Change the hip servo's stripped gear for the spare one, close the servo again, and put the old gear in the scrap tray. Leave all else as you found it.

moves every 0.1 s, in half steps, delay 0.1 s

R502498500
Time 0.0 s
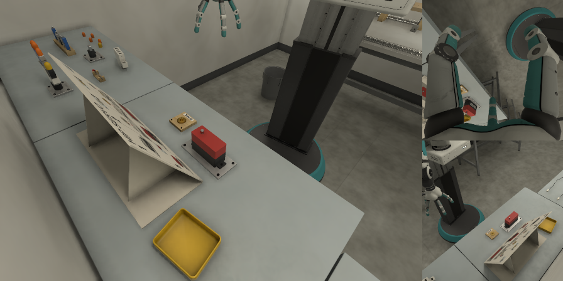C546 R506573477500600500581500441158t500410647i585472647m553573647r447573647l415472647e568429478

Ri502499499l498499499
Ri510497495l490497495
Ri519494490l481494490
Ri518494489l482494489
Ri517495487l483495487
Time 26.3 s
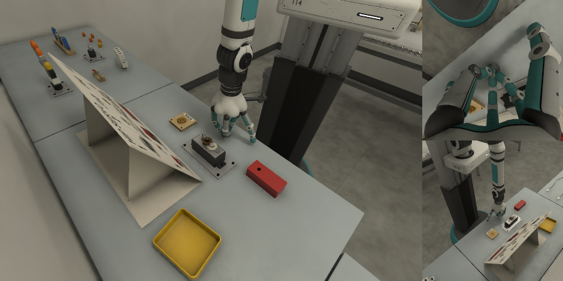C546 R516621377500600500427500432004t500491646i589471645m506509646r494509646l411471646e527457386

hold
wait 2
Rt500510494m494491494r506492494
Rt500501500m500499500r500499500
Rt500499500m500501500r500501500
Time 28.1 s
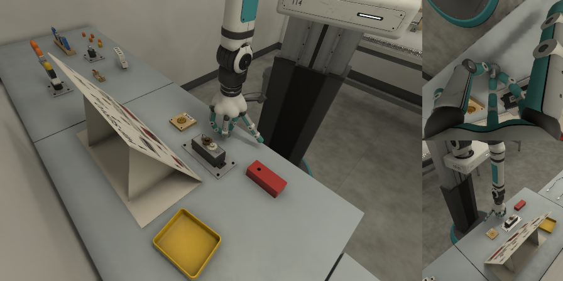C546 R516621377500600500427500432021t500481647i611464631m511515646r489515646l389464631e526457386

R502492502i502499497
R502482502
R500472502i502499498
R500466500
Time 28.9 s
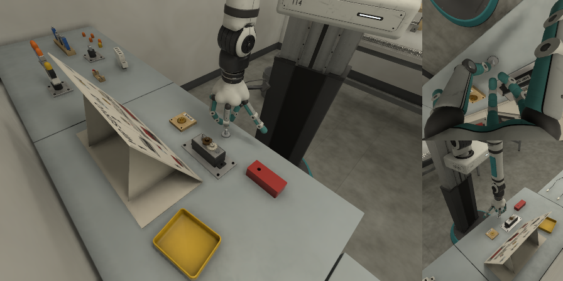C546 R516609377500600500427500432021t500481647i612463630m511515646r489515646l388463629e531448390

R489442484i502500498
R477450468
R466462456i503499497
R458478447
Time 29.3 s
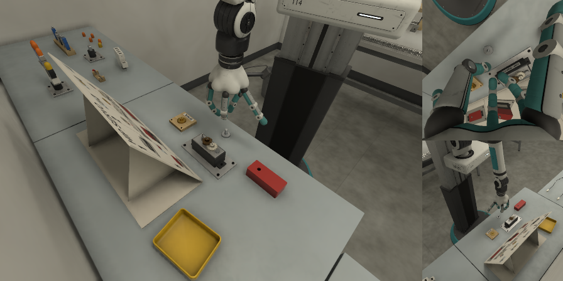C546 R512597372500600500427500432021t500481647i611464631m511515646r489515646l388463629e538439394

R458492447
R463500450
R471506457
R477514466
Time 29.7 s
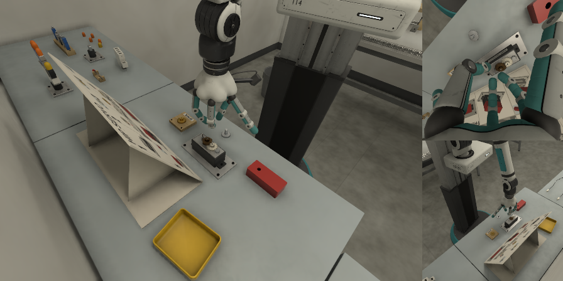C546 R504596360500600500427500432021t500481647i612464630m511515646r489515646l388463629e538442391

R483520477
R490524490
R493524497
R496520501
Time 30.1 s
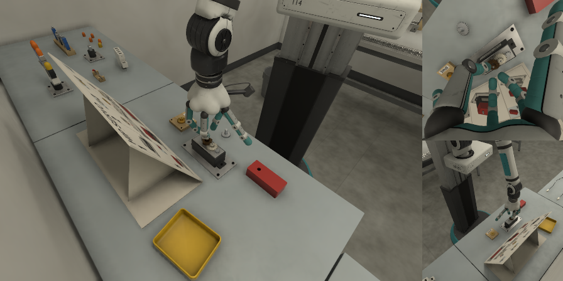C546 R500601356500600501427501432021t500481647i612464630m511515646r489515646l388463629e535447387

R500514502
R500508502
R500504502
R502502502
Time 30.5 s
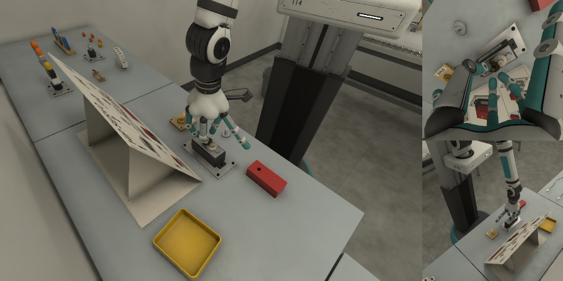C546 R500604356500600500427500432021t500481647i612464630m511515646r489515646l388463629e533450386

hold
hold
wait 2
R500504502
R500510502
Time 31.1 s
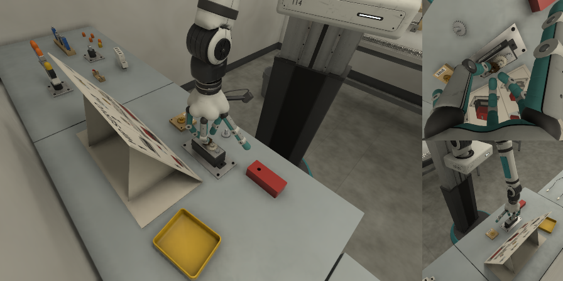C546 R500605355500600500427500432021t500481647i612464630m511515646r489515646l388463629e533450386

R500512502
R500510502
R500506502
R500502502
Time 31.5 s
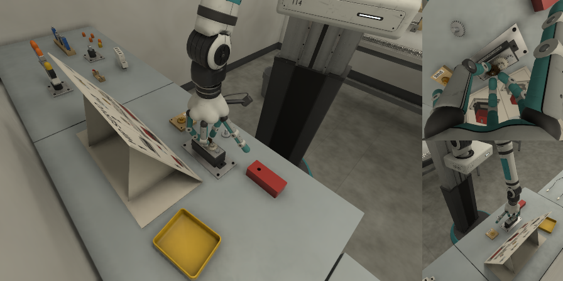C546 R500607355500600500427500432021t500481647i612464630m511515646r489515646l388463629e532452385

R500500502
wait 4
Rt500504500i501500499m498498501r501498501
Rt500506500m497497501r502497501
Rt500506500m497496500r502496500
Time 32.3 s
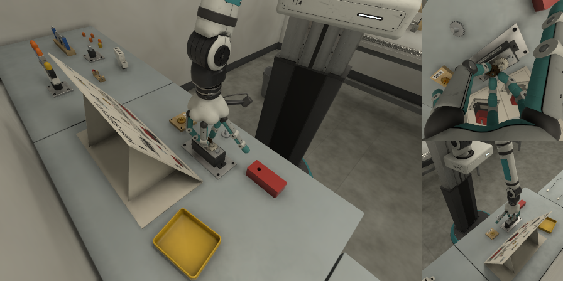C546 R500608355500600500427500432019t500484647i611464631m511514647r489515647l388463629e532452384

Rt500506499m499499499r503495499
Rt500501499r503495500
Rt500503498m498497498r501499499
Rt500509495i501499499m495493496r503496496l502501502
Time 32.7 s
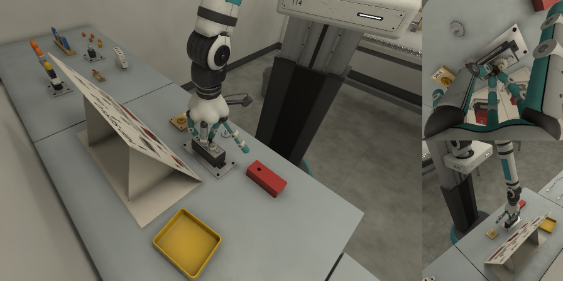C546 R500607355500600500427500432014t500486648i611464631m510514647r492511648l388463629e532452385

Rt500514492i498500502m492490494r506492493l506502505
Rt500511494i494502505m494492495
Ri493503506r505492496l506502505
Ri494502505l506502505
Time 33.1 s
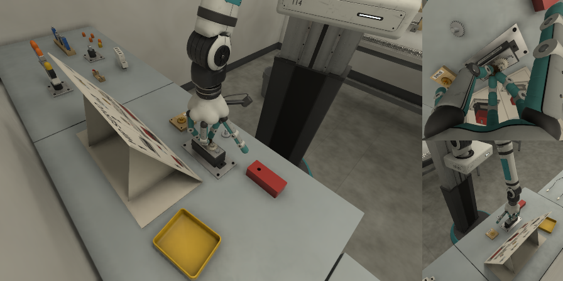C546 R500608355500600500427500432009t500489646i607465634m508511646r493511646l393465634e532452385

Ri494502505l506502505
Rr505492495l506502504
Rl506502504
Rl507502504
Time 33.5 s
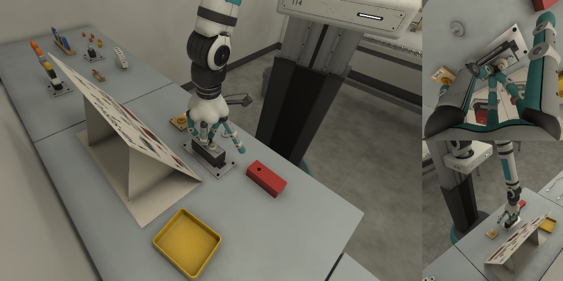C546 R500608355500600500427500432009t500489646i601467639m507511646r492511646l400468639e532452385

Rl507502504
R500498502
R500496502l504502502
R500496502
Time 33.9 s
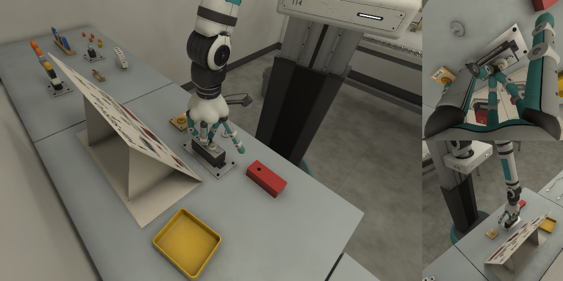C546 R500607355500600500427500432008t500489646i600468640m507510645r493511646l407470643e532452385

R500496502t500507496m496495497r503494496l503501501
R500496502t500503499i501499499m499498499r501498499l499499499
R500492502t500504498i502499498m498497499r502498498l496498498
R500490502t500505497m497497498r503498498
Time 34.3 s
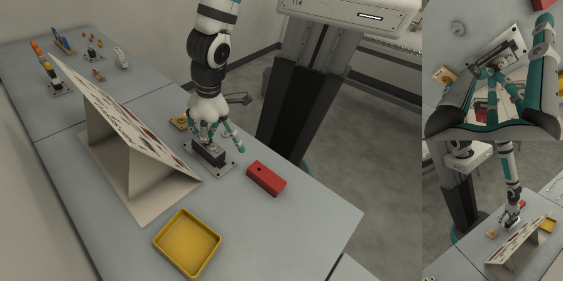C546 R500606355500600500427500432001t500493644i600467640m506507644r494507644l409470644e532452385

R500488502i500501500m496496497r504497497
R500488502t500506497i497501502r504496497
R500486502t500507496i496501503m495495496
R500486502t500507495i496501502r505495496l501501500
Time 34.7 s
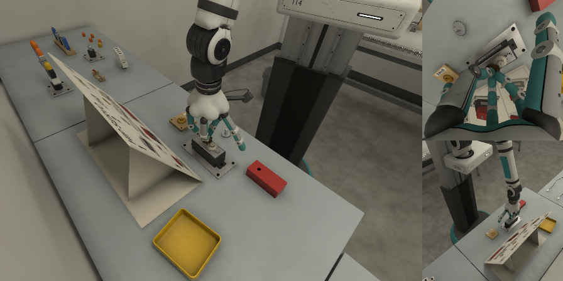C546 R500604355500600500427500432001t500494644i600468640m506507645r493508644l406469643e533450386

R500484502t500508494m495494495r505494495l502501501
R500484502t500509494i498501501m494493495r506493495l502501501
R500486502i496501502l503501501
R502490502i495502503l503501501
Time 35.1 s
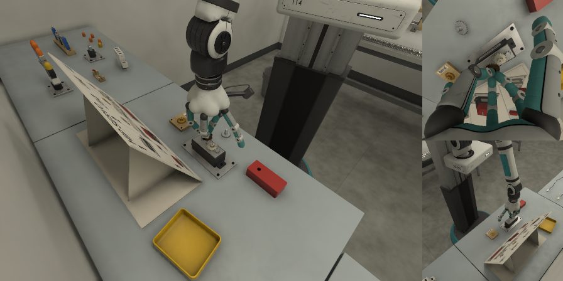C546 R500601355500600500427500432001t500494644i596469642m506508645r493508645l408470643e534448387

R500494502m494493494l502501501
Ri496501502
Rl501500501
hold
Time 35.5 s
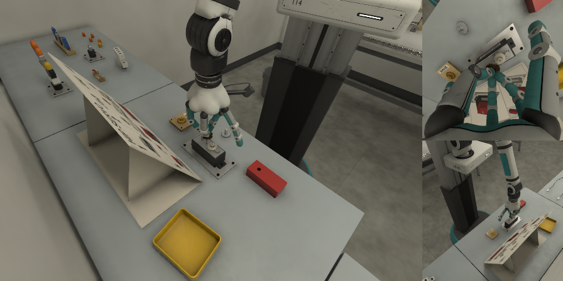C546 R500600355500600500427500432001t500494644i591471645m506507644r493507645l410471644e535447387

hold
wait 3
R500498508
R501496516
R503496524
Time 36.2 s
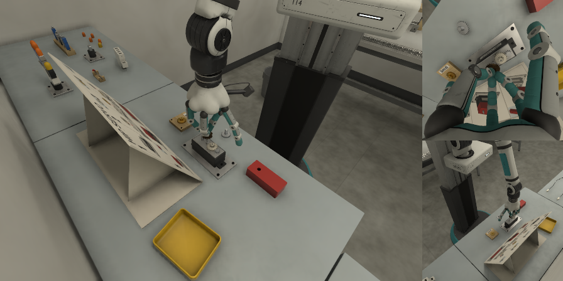C546 R500600356500600500427500432001t500494644i590471645m506508644r493507645l411471645e535447387

R504498530
R503500534
R504498538
R505498544
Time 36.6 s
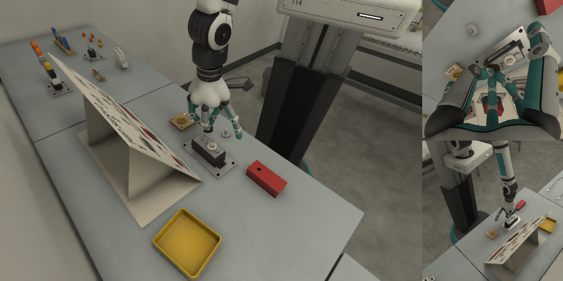C546 R501600363500600500427500432001t500494644i590471645m506508644r493507645l411471645e534445390

R506500548
R502500551
R505500556
R506502560
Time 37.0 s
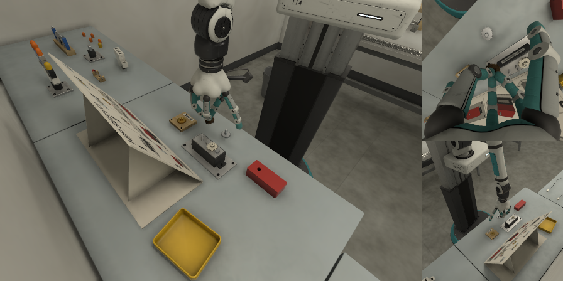C546 R501600373500600500427500432001t500494644i590471645m506508644r493507645l411471645e532443395

R507506562
R506512558
R505520552
R504532540
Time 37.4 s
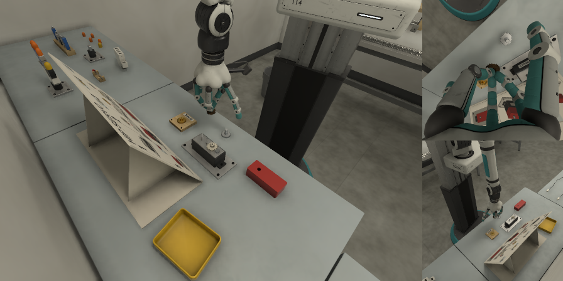C546 R503603386500600500427500432001t500494644i590471645m506508644r493507645l411471645e529442401

R503540526
R503540514
R504538507
R503534504
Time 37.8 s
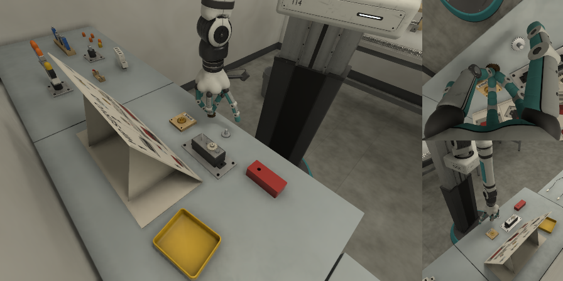C546 R503612391500600500427500432001t500494644i590471645m506508644r493507645l411471645e523448401

R500528502
R500524502
R503520504
R502514502
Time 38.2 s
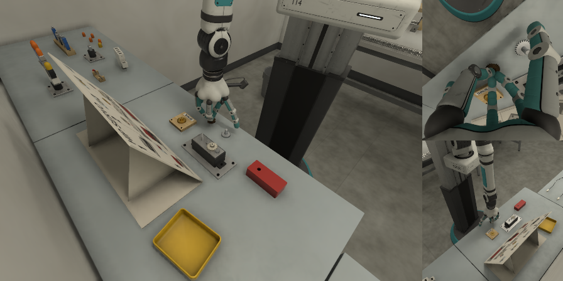C546 R503618391500600500427500432001t500494644i590471645m506508644r493507645l411471645e520455400

R500508500
R500506500
R502504502
hold
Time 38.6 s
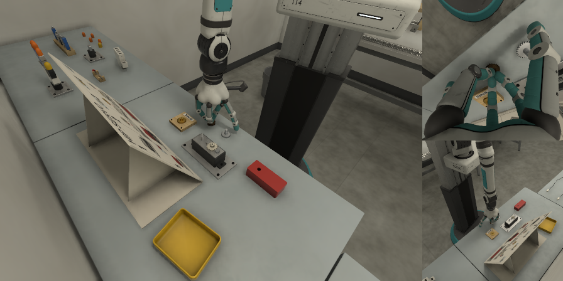C546 R503620391500600500427500432001t500494644i590471645m506508644r493507645l411471645e518457399

R500500502
R500500502
hold
hold
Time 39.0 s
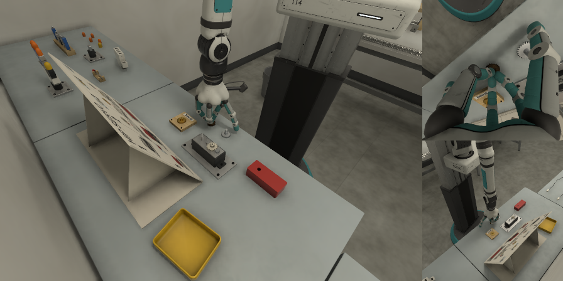C546 R503621391500600500427500432001t500494644i590471645m506507644r493507645l411471645e518458399

Rt500507494i501500499m495494495r505495495l498499499
Rt500500498i511497494m499500498r501500498l489497494
Rt500491502i517495489m503506502r497506502l487496492
Rt500488504i517494488m505508503r496508503l484495489
Rt500489504i512496491l486495489
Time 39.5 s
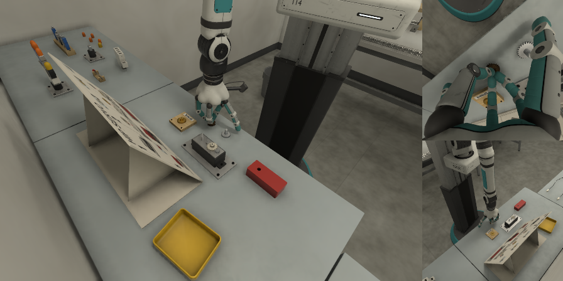C546 R503621391500600500427500432004t500492643i599468640m507508644r493508644l402468641e518458399

Rt500495501i508497494l489496491
Ri504499496l494498496
Rr499501500l497499498
Ri502499498
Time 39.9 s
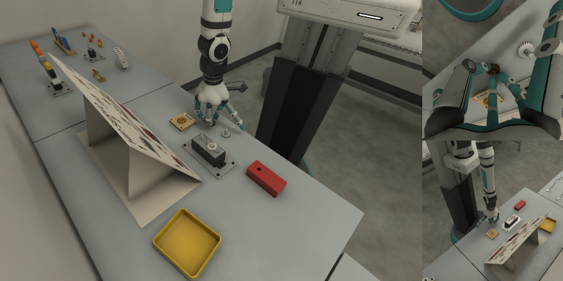C546 R503621391500600500427500432021t500481647i612464630m511515647r489515647l388463629e518458399

Ri502499498
Ri504499496
Ri501500498
Ri501500499
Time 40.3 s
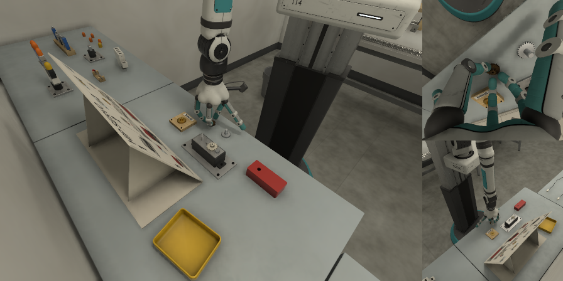C546 R503621391500600500427500432022t500481646i612464630m511515647r489516647l387463629e518458399

R502492502
R502482502
R500472502
R496466501
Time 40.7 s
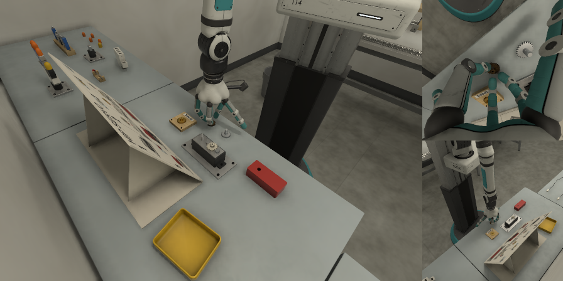C546 R504619391500600500427500432022t500481646i613463629m511515647r489516647l387463629e519456399

R488466500
R473468499
R457476499
R443484500
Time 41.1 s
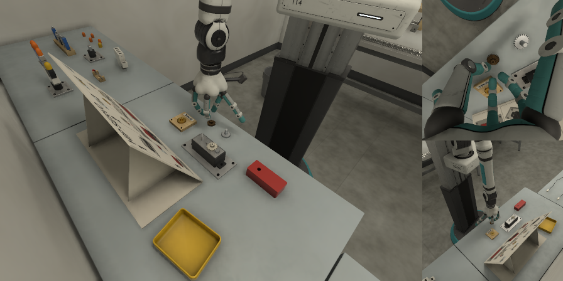C546 R500612391500600500427500432022t500481646i613463629m511515647r489516647l387463629e522450402

R439492500
R441498500
R445502501
R451504502
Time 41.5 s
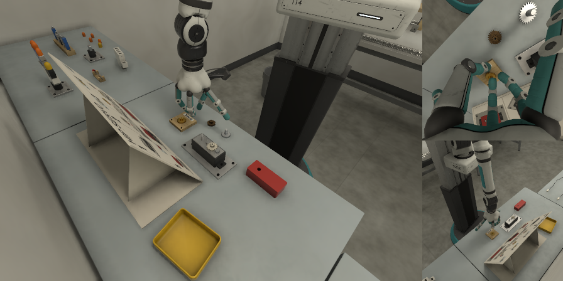C546 R487610391500600500427500432022t500481646i613463629m511515647r489516647l387463629e519452405

R461508500
R471514500
R484518501
R494516501
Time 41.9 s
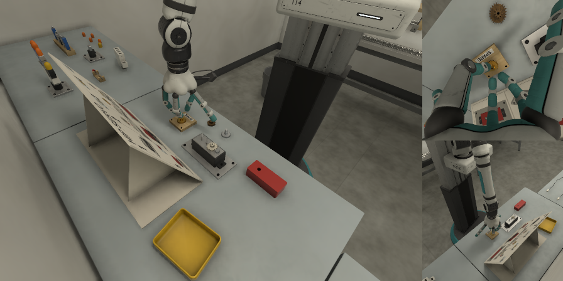C546 R478612390500600500427500432022t500481646i613463629m511515647r489516647l387463629e516456406

R502514500
R504510501
R502504502
hold
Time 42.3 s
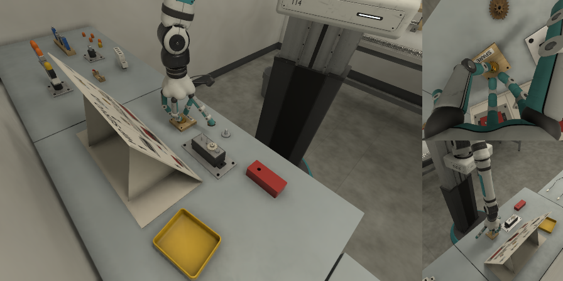C546 R477616390500600500427500432022t500481646i613463629m511515647r489516647l387463629e514459405

hold
hold
R502500500
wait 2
R500498502
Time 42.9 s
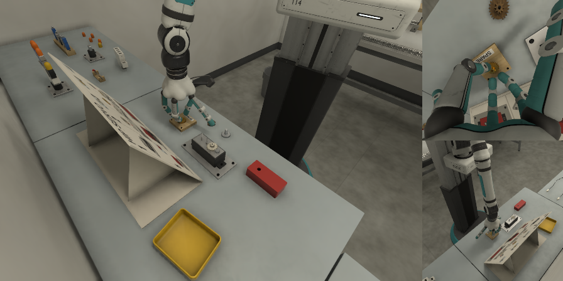C546 R477616390500600500427500432022t500481646i613463629m511515647r489516647l387463629e514460405

hold
R500500502
R503506504
R503508504
R500508502
R500506502
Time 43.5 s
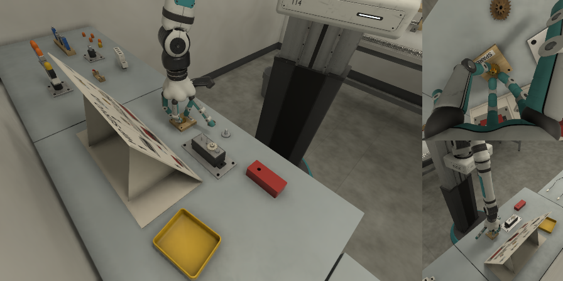C546 R477618391500600500427500432022t500481646i613463629m511515647r489516647l387463629e513461405

R502504502
R502502502
hold
hold
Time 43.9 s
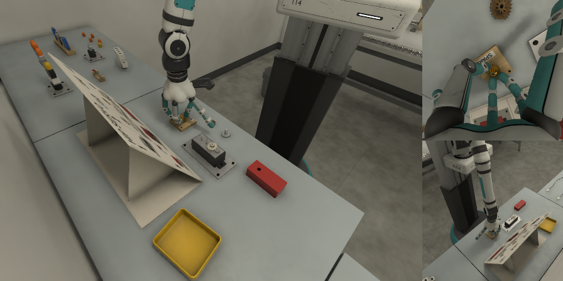C546 R477619391500600500427500432022t500481646i613463629m511515647r489516647l387463629e513462405

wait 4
R504498499
hold
hold
hold
Rt500503500m498497500r502497500
Rt500505500m497496500r503496500
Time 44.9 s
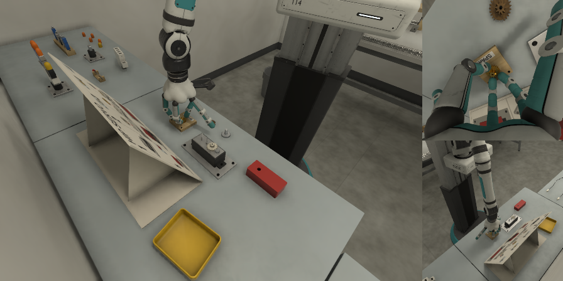C546 R478619391500600500427500432022t500481646i613463629m511515647r489516647l387463629e513462405

Rm496496500r503496500
Rt500505500m496495500r503495500
Rt500505500m496495499r503495499
R500500502t500501500m499498499r501498499
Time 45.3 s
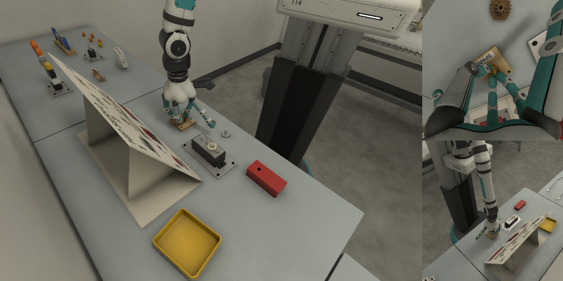C546 R478619391500600500427500432012t500486647i613463629m508511647r491512647l387463629e513462405

Rt500504497i498501502m497496497r503497497l501501501
Rt500507495i494502505m496495496r504495496l505502505
Rl506502505
Ri494502505l506502505
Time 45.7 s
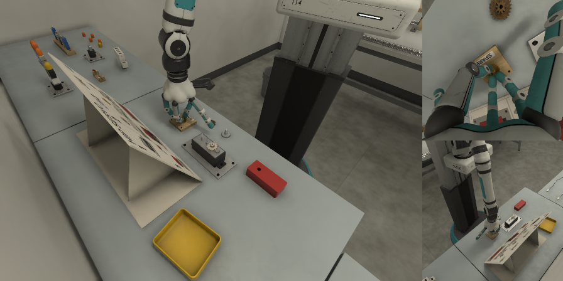C546 R478619391500600500427500432009t500487646i609465632m508510647r492510647l390464632e513462405

Rt500506497i494502505l506502505
Ri494502505r503496497l506502505
Ri494502504l506502505
R502498502i493502504
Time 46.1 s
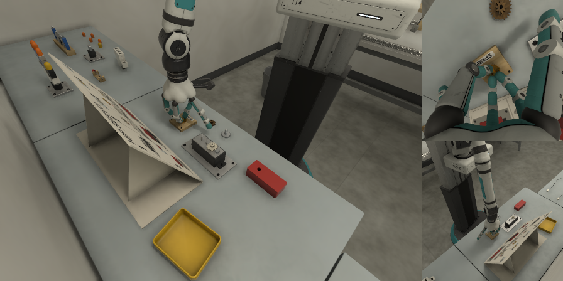C546 R478619391500600500427500432009t500487646i602467638m508510647r492510646l397467638e513462405

Ri493502504
R500496502i493502504
R500494502i493502504
R500492502
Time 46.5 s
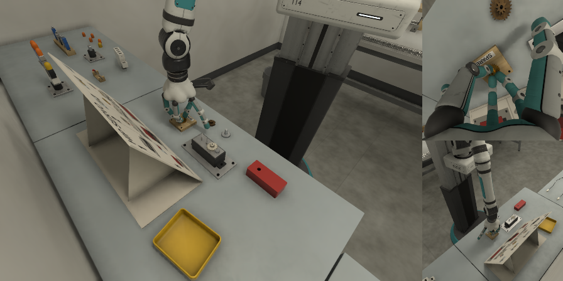C546 R478619391500600500427500432009t500487646i594470643m507510647r492510646l400468640e513461405

R500492500
R502492500
R502492502t500500499i501500499l499499499
R500490502t500501500r503498499
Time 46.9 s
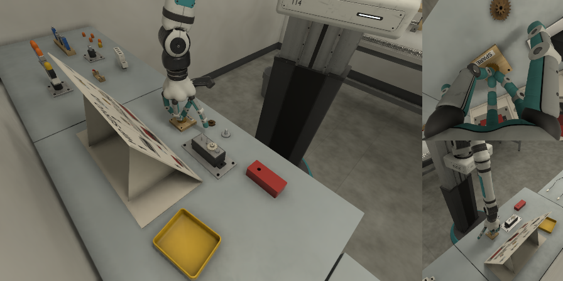C546 R478617391500600500427500432001t500493644i590471645m506507645r493507645l400468640e513460405

R500492502i500500499l499500499
R502494502t500497503i522493485m499501502r500502502l486496488
R502494502t500500503m498499502r502500502
Rt500501502m497498501r503499501l487496489
